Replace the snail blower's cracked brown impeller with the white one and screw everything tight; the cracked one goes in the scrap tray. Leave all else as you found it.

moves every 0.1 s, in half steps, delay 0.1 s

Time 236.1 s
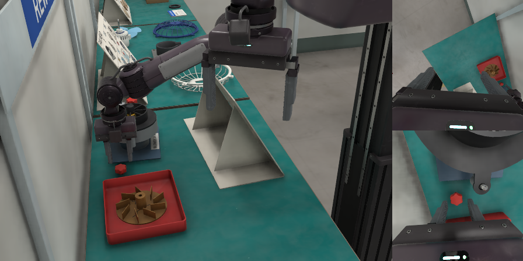C530 R438678511500600500599500514046e522590525 L517584402500600500406500534110e569499352

R501500502
R501500502
hold
hold
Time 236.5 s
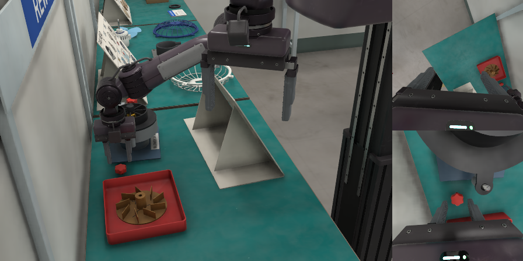C530 R438678511500600500599500514046e522590525 L517584402500600500406500534110e569499352

hold
R500510500
R500522500500502500500
R502532499
R504534499
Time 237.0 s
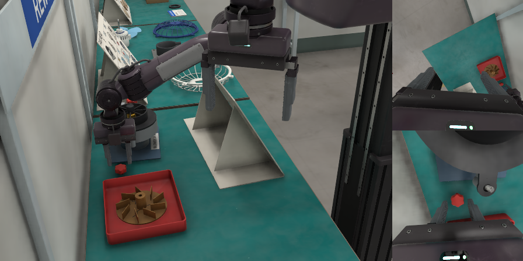C530 R438682510500600500599500513046e518588524 L517584402500600500406500534110e569499352

R504522501
hold
hold
R504496501500500500460
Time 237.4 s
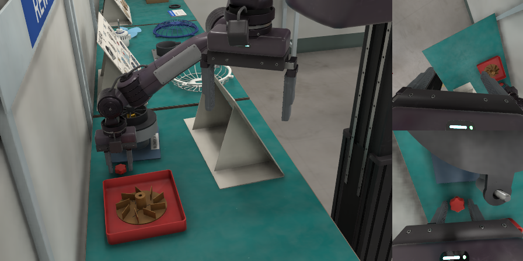C530 R438686510500600500599500513046e517587524 L517584402500600500406500534110e569499352

R504498501500500500460
R502498501500500500460
hold
R502498501500500500465
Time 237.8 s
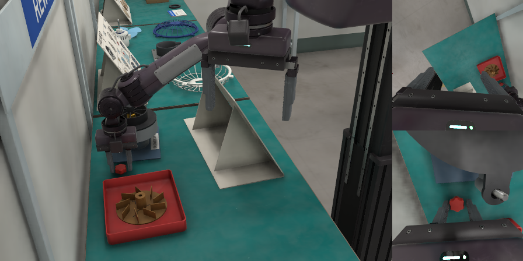C530 R438686510500600500599500513035e517587524 L517584402500600500406500534110e569499352

hold
R502498501
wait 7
R505498503
hold
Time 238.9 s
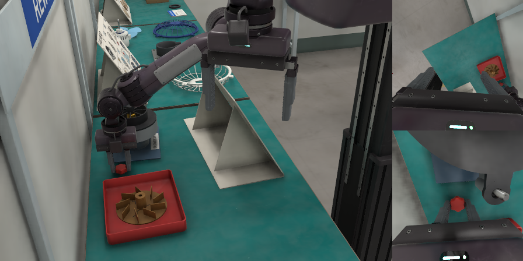C530 R438686510500600500599500513035e517587524 L517584402500600500406500534110e569499352

R502498501
hold
hold
R502490501
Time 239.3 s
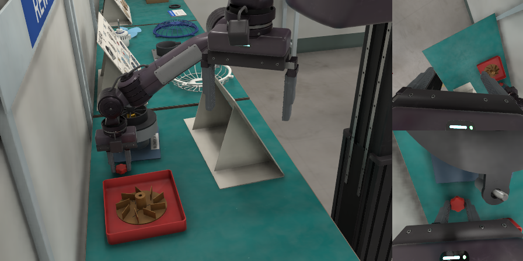C530 R438686510500600500599500513035e517587524 L517584402500600500406500534110e569499352

R502480501500492500500
R502464501500454500500
R501448502500414500500
R504432507500396500500
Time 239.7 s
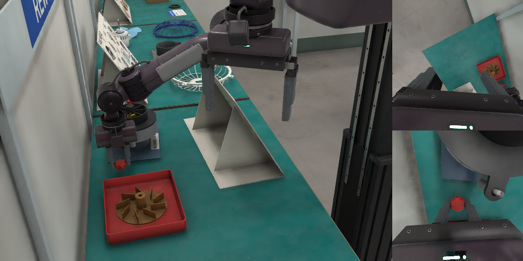C530 R438679510500600501589500545035e521589528 L517584402500600500406500534110e569499352

R507422510498394499500
R510418518498392499500
R512424528500392500500e508504512
R520444540500392500500
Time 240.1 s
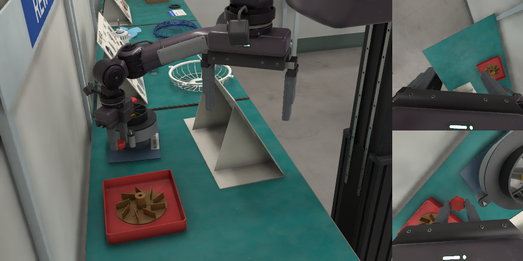C530 R440662514499600500528500596035e525591534 L517584402500600500406500534110e569499352

R528468546499392498500
R527484548499392498500
R523494543499400498500
R514498527499440498500
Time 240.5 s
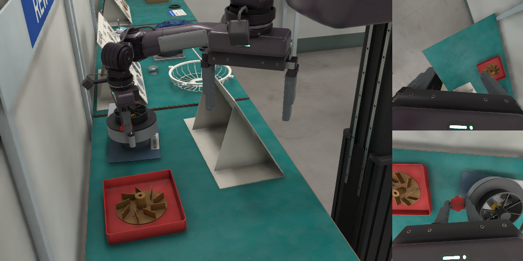C530 R445657523499600500451499587035e525591539 L517584402500600500406500534110e569499352

R505500511499478498500
Re497498497
hold
hold
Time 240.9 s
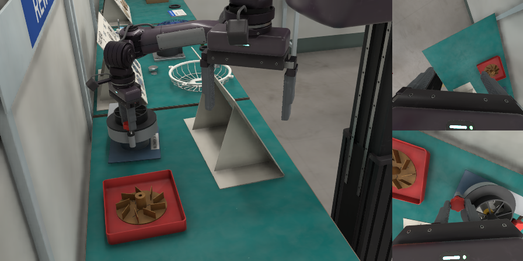C530 R445657525500600500443500582035e525591540 L517584402500600500406500534110e568499352

R505500503
R508502506
R506502507
R504502505
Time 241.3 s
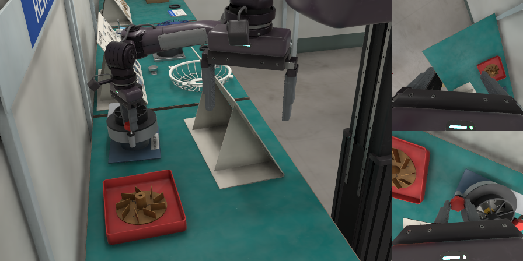C530 R446658525500600500443500582035e526591540 L517584402500600500406500534110e568499352

R502510501
R502516501500508500500
R504514501500546500500
R504506501500584500500
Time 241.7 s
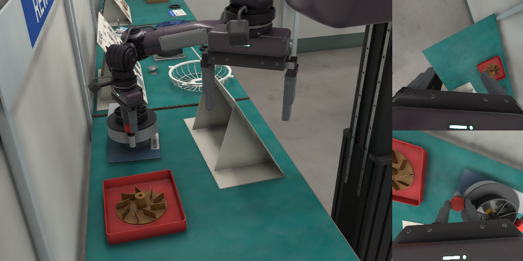C530 R446660525500600500448500586035e526591542 L517584402500600500406500534110e568499352

R504504501500602500500
R504504501500606500500
R504504501500606500500
R505504503500606500500
